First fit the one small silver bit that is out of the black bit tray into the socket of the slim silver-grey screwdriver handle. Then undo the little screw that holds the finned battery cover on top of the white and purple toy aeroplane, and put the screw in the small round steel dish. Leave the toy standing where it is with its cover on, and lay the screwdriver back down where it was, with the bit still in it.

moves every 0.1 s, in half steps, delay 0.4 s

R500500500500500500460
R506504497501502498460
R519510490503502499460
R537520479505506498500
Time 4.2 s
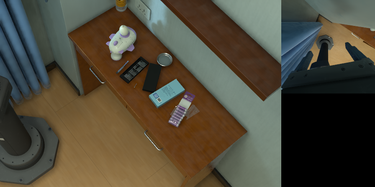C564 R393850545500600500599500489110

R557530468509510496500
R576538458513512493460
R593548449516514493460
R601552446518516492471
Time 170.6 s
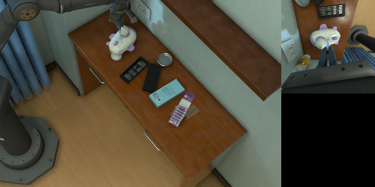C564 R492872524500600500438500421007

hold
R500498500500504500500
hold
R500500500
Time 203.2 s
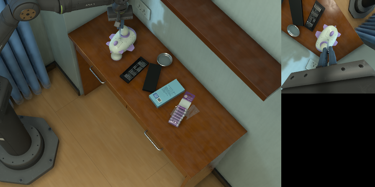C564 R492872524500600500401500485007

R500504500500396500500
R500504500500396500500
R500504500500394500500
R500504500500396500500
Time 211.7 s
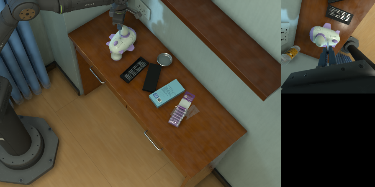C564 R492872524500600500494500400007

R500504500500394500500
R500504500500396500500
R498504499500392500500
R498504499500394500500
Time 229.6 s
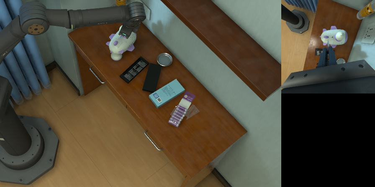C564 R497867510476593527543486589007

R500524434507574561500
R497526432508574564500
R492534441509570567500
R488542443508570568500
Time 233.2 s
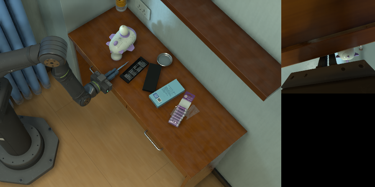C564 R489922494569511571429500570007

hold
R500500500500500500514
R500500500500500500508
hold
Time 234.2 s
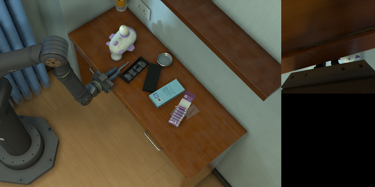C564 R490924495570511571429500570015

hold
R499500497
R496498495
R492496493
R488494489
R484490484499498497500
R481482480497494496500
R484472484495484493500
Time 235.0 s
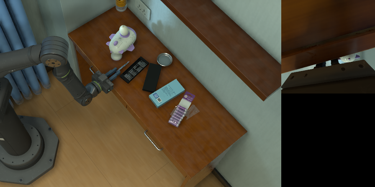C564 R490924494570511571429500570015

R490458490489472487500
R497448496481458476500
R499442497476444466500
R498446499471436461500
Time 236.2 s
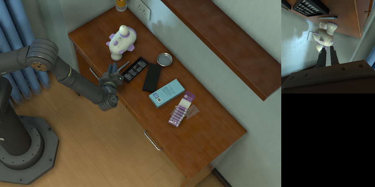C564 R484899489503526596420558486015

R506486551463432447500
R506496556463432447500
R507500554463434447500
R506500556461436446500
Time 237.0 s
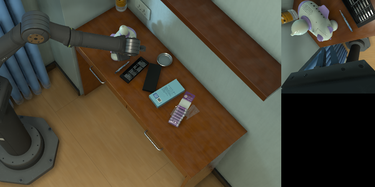C564 R486887504469585543532552420015

R515514538484478480500
R517514528491490488500
R514514524496496495500
R510510515
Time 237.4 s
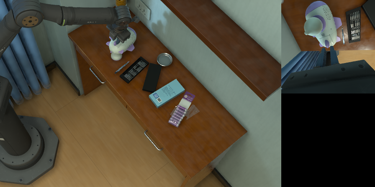C564 R488887516490599509573513433015

R506508510
R504502505
hold
hold
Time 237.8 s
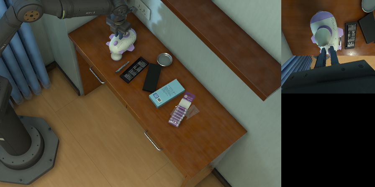C564 R491890523500600500581500441015

hold
R500512500
R503520499
R503520499
R501514498
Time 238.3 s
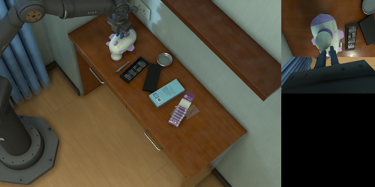C564 R492891524500600500581500441015

R500508500
hold
hold
hold
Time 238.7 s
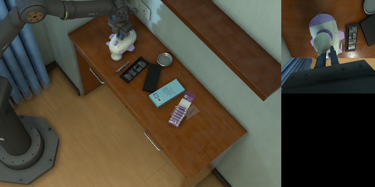C564 R492894524500600500581500441015

R500500500500500500497
R500500500500500500496
R500500500500500500509
R500500500500500500497
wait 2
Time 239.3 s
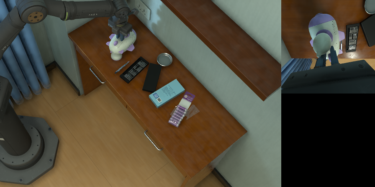C564 R492895524500600500581500441015

hold
hold
R500500500500500500497
hold
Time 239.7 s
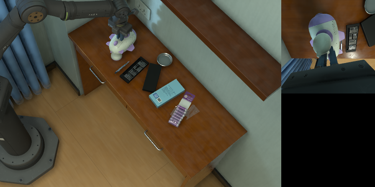C564 R492895524500600500581500441014

hold
hold
hold
R500500500500500500509
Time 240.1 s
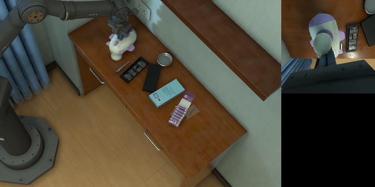C564 R492895524500600500581500441004

hold
hold
hold
R500500500500500500509
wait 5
R500494500
R500488500
R500486500
R500488500
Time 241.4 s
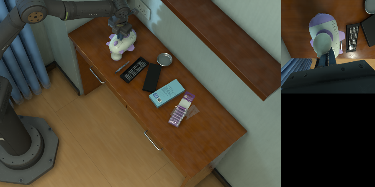C564 R492895524500600500581500441005

R500492500
hold
hold
hold
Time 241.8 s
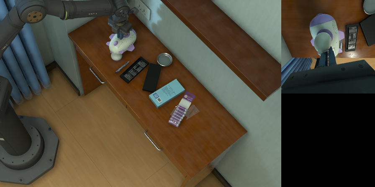C564 R492893524500600500581500441005

R511498488
R525496471501502498500
R550494448506510494500
R571492434510520487500
R593504435514526483500
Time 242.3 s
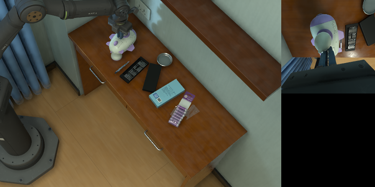C564 R492892524500600500581500441005

R605520451515530481500
R612538471516532479500
R612546491516530479500
R614556501516530479500
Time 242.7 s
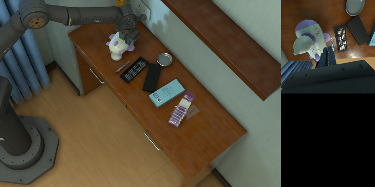C564 R505891513506600505574499433005

R608560503515528481500
R587574507510518485500
R562586512507508492500
R538574514503504495500
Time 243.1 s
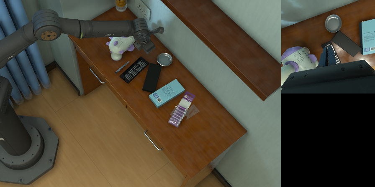C564 R529899508522597513557499418005

R522550510
R510526508
R503518504
R503512504
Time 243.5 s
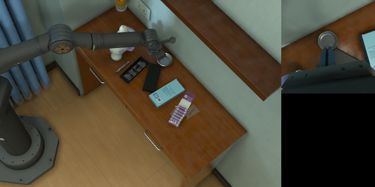C564 R545915509531594517547500412005

R503514504
R503510502
R502510501
hold
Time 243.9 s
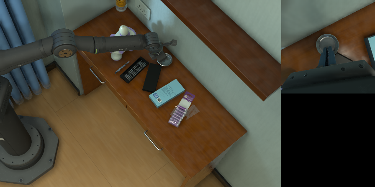C564 R547921510532593517547500412005

hold
hold
R500500500500500500519
hold
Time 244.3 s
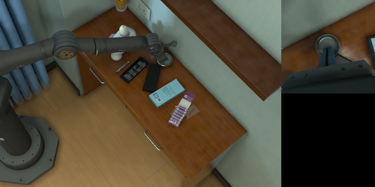C564 R548923511532593517547500412005

hold
hold
hold
hold
hold
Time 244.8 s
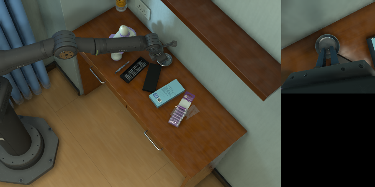C564 R548923511532593517547500412024

hold
hold
hold
R498494499
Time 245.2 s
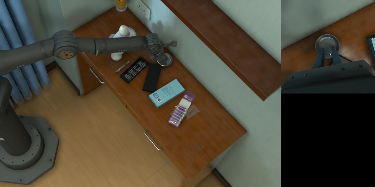C564 R548923511532593517547500412024

R495484497
R486466492
R476446489
R462434481
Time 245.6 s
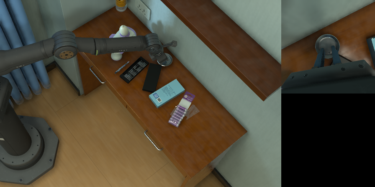C564 R548923511532593517547500412024

R447430473
R434428466
R431430464
R434436466
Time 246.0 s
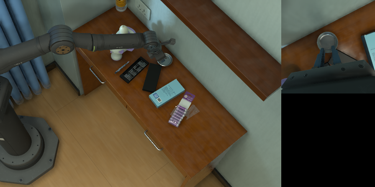C564 R544914509532593517547500412024

R443444471
R455456477
R469468483
R483484490
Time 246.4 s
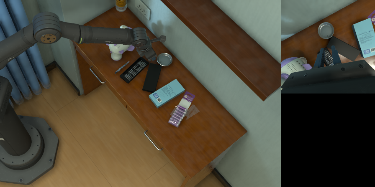C564 R531899501533593517547500412024

R493494496
hold
hold
hold
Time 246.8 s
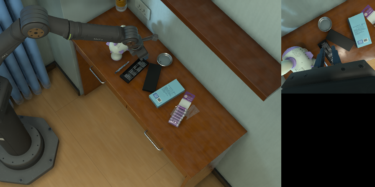C564 R522891497533593517547500412024

hold
hold
hold
hold
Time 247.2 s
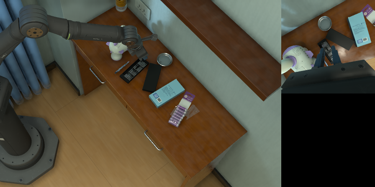C564 R521890497532593517547500412024

hold
hold
hold
hold
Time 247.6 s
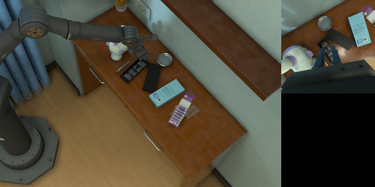C564 R522890497532593517547500412024

hold
hold
hold
hold
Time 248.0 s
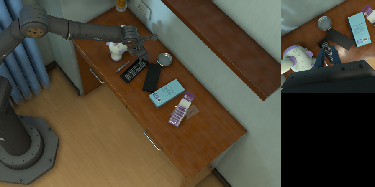C564 R522890497532593517547500412024

hold
hold
hold
hold
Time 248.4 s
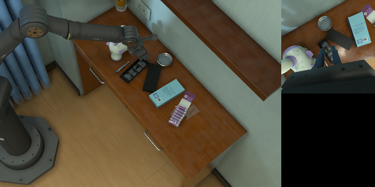C564 R522890497532593517547500412024

hold
hold
hold
hold
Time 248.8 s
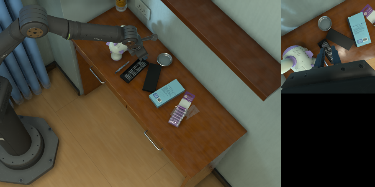C564 R522890497532593517547500412024

hold
hold
hold
hold
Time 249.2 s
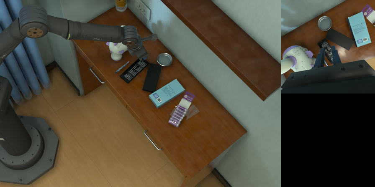C564 R522890497532593517547500412024

done
